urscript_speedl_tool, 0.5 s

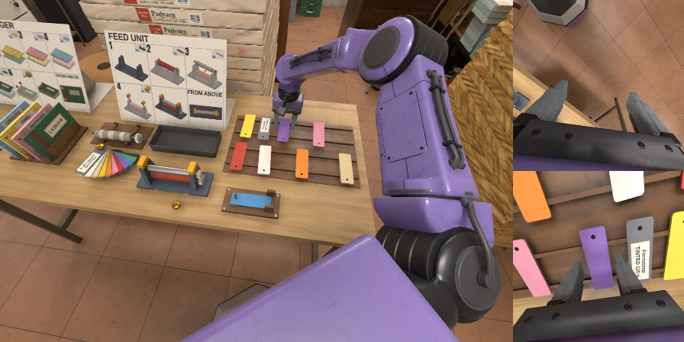R 101 574 587, 0 100 -1, -99 0 15, 49. L -516 363 26, 0 100 0, -89 0 -45, 94. Base. Head -27 56. Camera 617, 0 83 56, 100 0 0

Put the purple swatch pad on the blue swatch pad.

speedl(in_tool([-0.001, 0.000, 0.029, 0.00, -0.01, 0.00]), a=5) # right
rq_move(122) # right
speedl(in_tool([0.000, 0.000, 0.000, 0.00, 0.00, 0.00]), a=5) # left
rq_move(0) # left
set_base([0.000, 0.000, 0.000])
set_head([0.00, 0.00])
